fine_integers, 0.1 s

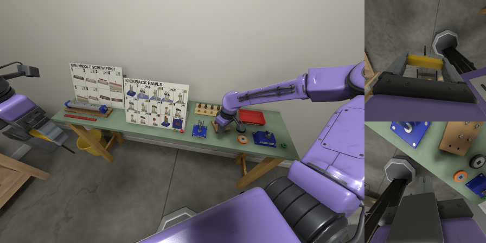R 426 -361 142, 0 0 -100, 29 -96 0, 4. L 423 246 412, 0 0 -100, -58 -82 0, 83. Base. Camera 122 -27 688, 61 -22 -76, -35 -94 0
42556,-36053,14183,31029,4592,-2,441,42312,24571,41216,-29911,9477,-44,8304,0,0,0

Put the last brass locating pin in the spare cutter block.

45040,-31103,16370,30129,8878,-114,0,42395,24583,41200,-29924,9480,-37,7336,-2,1,-1
